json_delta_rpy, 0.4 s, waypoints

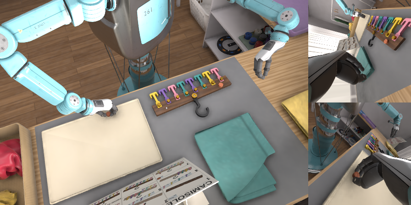R 184 -413 23, 0 0 -100, 47 88 0, 13, tips 16 33 124, 24 63 125, 6 60 125. L 634 96 147, 44 -26 -86, 34 93 -11, 10, tips 15 -34 124, 21 -59 125, 4 -59 125. Base. Camera 651 -587 880, -34 35 -87, 77 63 -5

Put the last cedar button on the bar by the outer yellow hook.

{"right": {"position": {"x": 1.6, "y": 1.6, "z": 6.6}, "grip": 0.00, "thumb": {"thumb_x": -0.2, "thumb_y": 9.9, "thumb_z": -2.9}, "index": {"index_x": -1.4, "index_y": -7.0, "index_z": -2.0}, "middle": {"middle_x": 0.9, "middle_y": -5.1, "middle_z": -2.0}}, "left": {"position": {"x": 0.0, "y": -0.1, "z": 0.0}, "grip": 0.11, "thumb": {"thumb_x": -0.3, "thumb_y": 0.2, "thumb_z": -0.3}, "index": {"index_x": 0.0, "index_y": -0.2, "index_z": 0.1}, "middle": {"middle_x": 0.0, "middle_y": 0.3, "middle_z": -0.3}}}
